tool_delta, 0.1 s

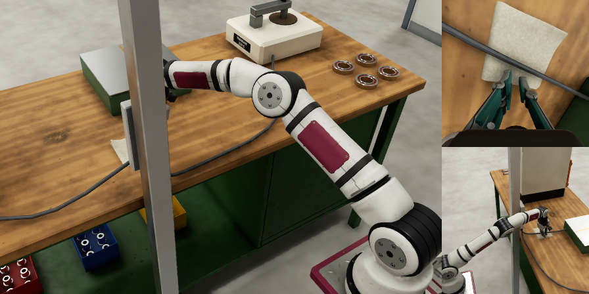R -190 844 1006, -17 98 13, -75 -21 63, 13. Camera 1775, 2 66 75, 100 -3 0

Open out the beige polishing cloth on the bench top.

R500500501
